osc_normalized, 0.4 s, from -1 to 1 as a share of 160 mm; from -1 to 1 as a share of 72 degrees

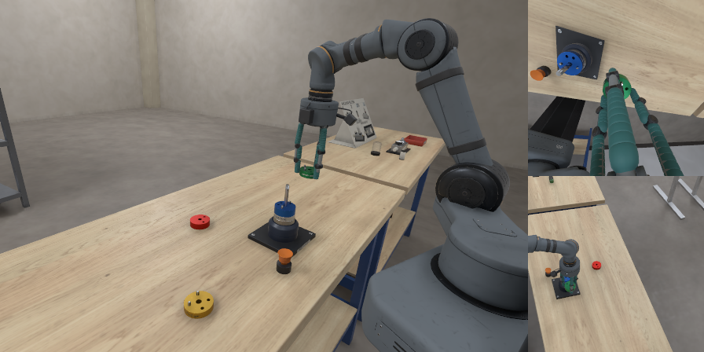R 537 -20 1039, 2 0 -100, 99 -16 2, 56. Base. Camera -79 516 1323, 79 -49 -36, -50 -86 7

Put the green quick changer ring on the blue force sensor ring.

[-0.203, 0.503, 0.105, 0.003, 0.000, -0.327, 0.26, 0.000, 0.000, 0.000]
